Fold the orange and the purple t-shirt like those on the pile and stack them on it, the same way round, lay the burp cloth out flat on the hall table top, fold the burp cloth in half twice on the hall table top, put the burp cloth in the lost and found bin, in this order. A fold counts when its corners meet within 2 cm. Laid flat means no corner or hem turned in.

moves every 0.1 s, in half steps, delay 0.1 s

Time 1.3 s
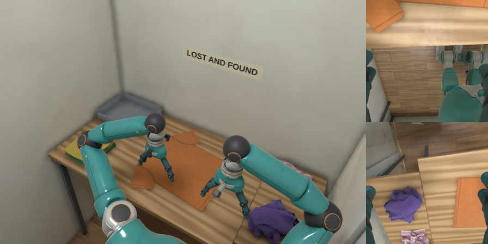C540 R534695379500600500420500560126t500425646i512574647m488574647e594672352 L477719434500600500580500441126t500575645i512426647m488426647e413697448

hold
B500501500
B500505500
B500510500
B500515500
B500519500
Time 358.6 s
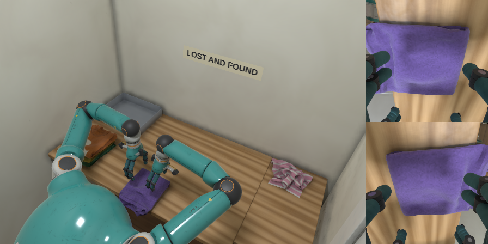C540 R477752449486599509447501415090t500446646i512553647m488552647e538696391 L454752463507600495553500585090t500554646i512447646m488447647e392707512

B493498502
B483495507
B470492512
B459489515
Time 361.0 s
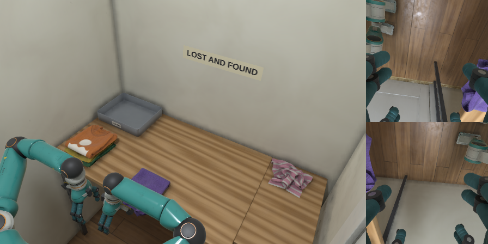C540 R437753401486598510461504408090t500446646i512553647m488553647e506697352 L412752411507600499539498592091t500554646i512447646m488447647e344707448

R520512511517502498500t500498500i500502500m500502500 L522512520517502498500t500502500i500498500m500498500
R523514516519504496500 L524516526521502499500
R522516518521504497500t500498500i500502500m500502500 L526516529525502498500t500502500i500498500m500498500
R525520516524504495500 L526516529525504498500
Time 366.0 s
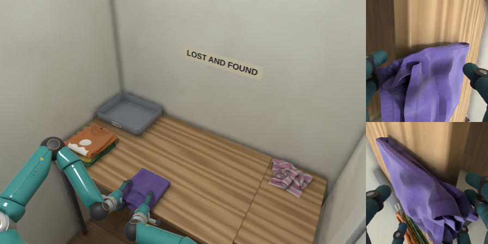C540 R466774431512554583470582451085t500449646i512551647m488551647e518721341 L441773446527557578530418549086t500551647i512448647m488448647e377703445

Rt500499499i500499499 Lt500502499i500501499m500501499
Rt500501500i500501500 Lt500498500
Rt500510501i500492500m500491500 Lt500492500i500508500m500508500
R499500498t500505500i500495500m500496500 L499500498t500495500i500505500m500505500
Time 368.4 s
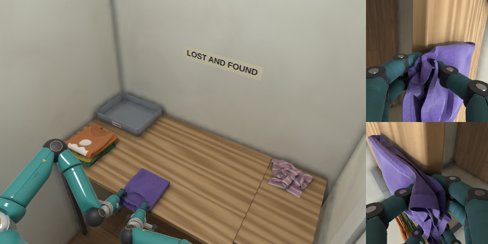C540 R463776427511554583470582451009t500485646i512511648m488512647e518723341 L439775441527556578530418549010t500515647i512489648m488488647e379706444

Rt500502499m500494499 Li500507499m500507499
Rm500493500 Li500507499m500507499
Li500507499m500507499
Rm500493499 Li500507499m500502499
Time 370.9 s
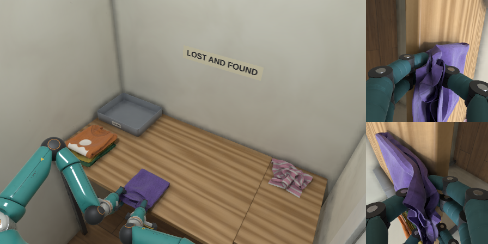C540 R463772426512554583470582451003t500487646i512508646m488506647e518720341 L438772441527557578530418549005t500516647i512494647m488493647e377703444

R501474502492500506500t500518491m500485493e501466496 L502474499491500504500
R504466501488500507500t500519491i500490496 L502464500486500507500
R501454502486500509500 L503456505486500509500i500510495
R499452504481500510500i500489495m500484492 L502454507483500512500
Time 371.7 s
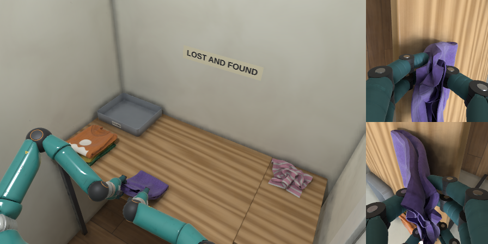C540 R464755429504571570459565436003t500487646i512507645m488506647e517701338 L440755443518575563540435565005t500515647i512494647m488493647e367689443

R514452520483500510500t500521489i500488494 L512450519483500510500
R512452519483500510500t500522489m500482491 L509452521483500510500e492478492
R510454519483500510500i500487494 L511452523484500508500e496478491
R511456521483500510500m500481491 L513454524486500509500
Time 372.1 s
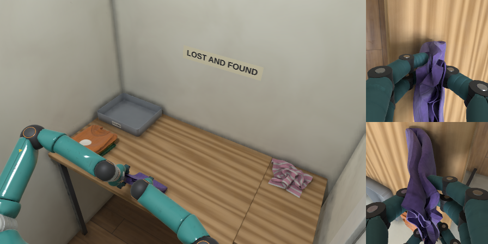C540 R467745433498580560455553428002t500487646i512507645m488506647e515695339 L442744447512584553545448573005t500515646i512494647m488493647e365684441

R515456524484500508500t500523488m500481490 L515456524486500509500
R517456525486500509500i500486493m500480490e481482518 L515458522486500509500
R513456524486500509500 L514456520486500509500
R509454521486500509500 L510450519486500509500
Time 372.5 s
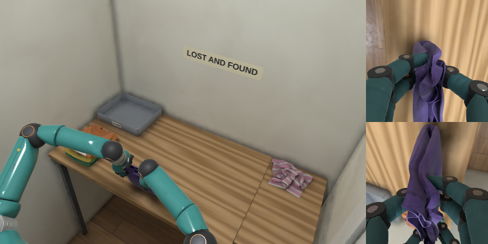C540 R470735438491586550451540423002t500488645i512507645m488506647e510692344 L445735452506590543548460578004t500515646i512494647m488493647e368682439

R505452515486502509500 L502450517485502511500
R502450511486502509500 L499450514485502511500
R496448507486504509500 L500450510486502509500
R494448507486504509500 L500450508486504509500
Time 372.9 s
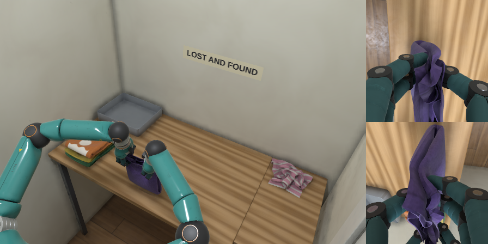C540 R470724440485590540448528419002t500488645i512507645m488506647e504688350 L446723455499595532551473582004t500514646i512494647m488492648e373680437

R493452504487504509500e466476523 L496456507488504507500
R491458504488504507500e464476520 L494460507490504508500
R493468502491502504500t500523488 L494468507492502506500
R495480503493502502500 L497478505495502505500
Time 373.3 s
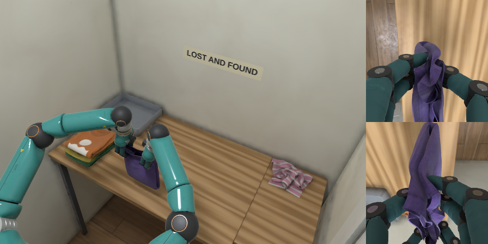C540 R469715441481592533445517418002t500488645i512507645m488507647e499685354 L445715456495597524555483582004t500514646i512494647m488492648e376678435

L499488504
R500498500
L500500500500500500500
hold
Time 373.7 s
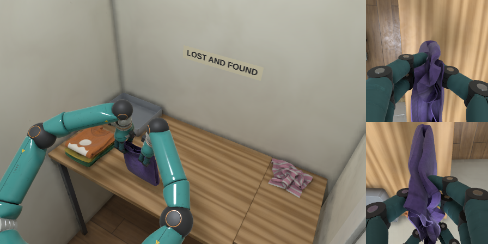C540 R468713441480593530444514418002t500488645i512507645m488507648e496684355 L445712457493597521556486582004t500514646i512494647m488492648e378677434

hold
hold
hold
hold
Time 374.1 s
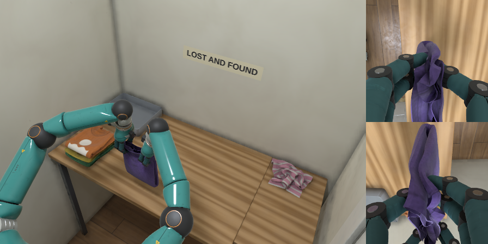C540 R468713441480593530444514418002t500488645i512507645m488507648e496684355 L445712457493597521556486582004t500514646i512494647m488492648e378677434

R500500500500500502500
hold
R496500499500502500500 L496498499498502500500
R487498495500504502500 L490498498498504501500
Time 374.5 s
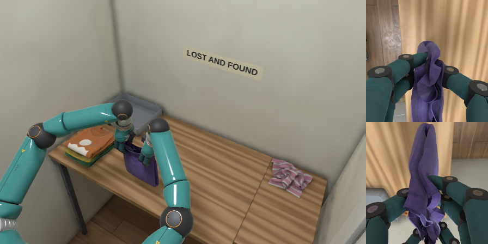C540 R468713441479593530444514419002t500488645i512507645m488507648e496684355 L445712457493597521556486582004t500514646i512494647m488492648e377677434

R475494492497506503500 L480496497499506504500
R467494490497508503500 L474496498497508503500
R458494488497510503500 L466496496497510505500
R450494486497512505500 L462496495496512507500
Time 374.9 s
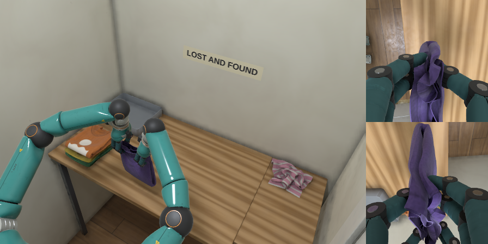C540 R462712439479593530439511421002t500488645i512507645m488507648e495682355 L440711457492598520560489579004t500514646i512494647m488492648e373677435

R446494485496514507500 L460492495494514507500
R446494485494514507500e488484499 L458490494495514505500
R446494485494514507500e486482499 L458490494497514505500
R448492483496514507500 L458492494496514507500
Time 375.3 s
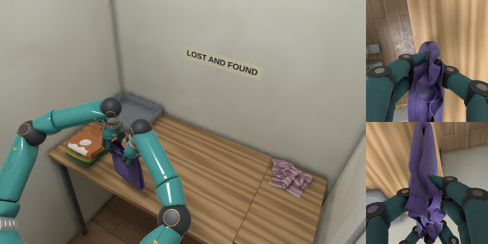C540 R450710436478593529431506428002t500488645i512507645m488507648e493679355 L431710455490598518569494572004t500514646i512494647m488492648e365676437

R450496484496514507500 L460492495494514507500
R448494485497512505500 L460492496494514507500e467494500
R448492487495512505500 L458492496496512507500
R448490485494514507500 L458492494496512507500
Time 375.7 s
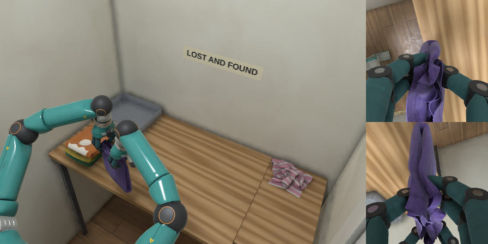C540 R439709433476593529424501435002t500488645i512507645m488507648e490677356 L422708454486598516576500565004t500514646i512494647m488492648e358676437

R450492486496514507500 L458494494495514505500e464494497
R448494485496512507500 L456494496495514505500e461488493
R446496485497512505500 L456492494496512507500e464486489
R446494487497514505500 L456492494496512507500e466484488
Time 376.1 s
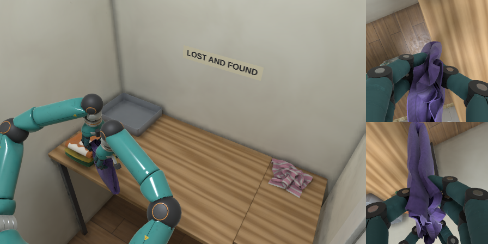C540 R427708430475593528418495444002t500488645i512507645m488507648e485674357 L412707453484598515582505557004t500514646i512494647m488492648e350674436

R448492487496514507500 L456494494496514507500e464486487
R450492486496514507500 L458494494494514507500e464488487
R454490487497512505500 L462494495495512505500e468490488
R459492490497510505500 L466492494497512505500e472488487
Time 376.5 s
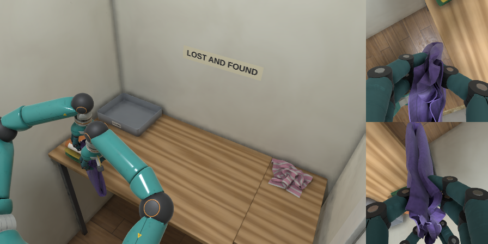C540 R416706427474592529412490453001t500488645i512507645m488507647e480671358 L403705452481597513587511548004t500514646i512494647m488492648e342671433

R468494494497508505500 L474494496497510505500e480490489
R477496494497506503500 L482496498499506504500e485494492
R486498497 L490498500500502502500e493498496
R496498499500502500500
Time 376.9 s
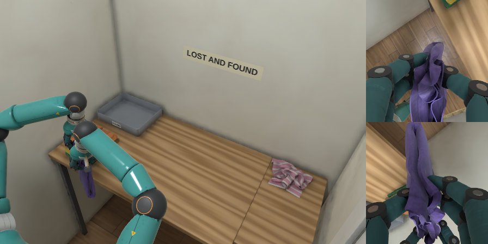C540 R409705426473592528410486458001t500488645i512507645m488507647e477670359 L398704451479597513590514542004t500514646i512494647m488492648e339669432

hold
hold
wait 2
B501500500
B505499505
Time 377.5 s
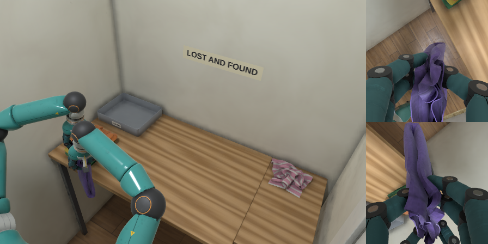C540 R409704426473592528410486458001t500488645i512507645m488507647e477670359 L397704451478597513589514542004t500514646i512494647m488492648e339669432

B514496516
B525492528
B536489539
B545487549
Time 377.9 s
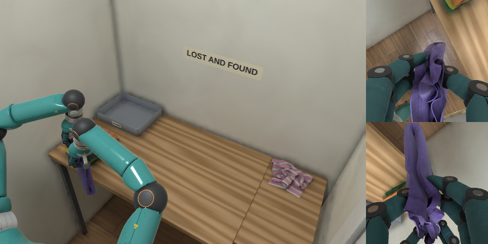C540 R408704431471592527413487453001t500488645i512507645m488507647e481670372 L395704456478597512587514548004t500514646i512494647m488492648e338669434

B552486558
B557485564
B560484567
B562484569
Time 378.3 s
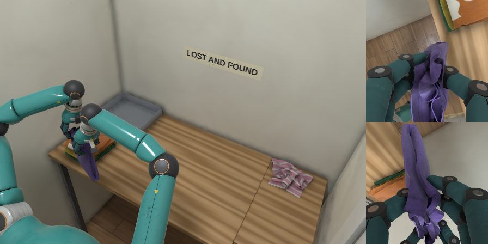C540 R406704450467592521423486438001t500489645i512507645m488507648e488670405 L388704472476597508577514562004t500514646i512494647m488492648e336669440

B563484570
B561484568
B557485563
R499500498 B551487556
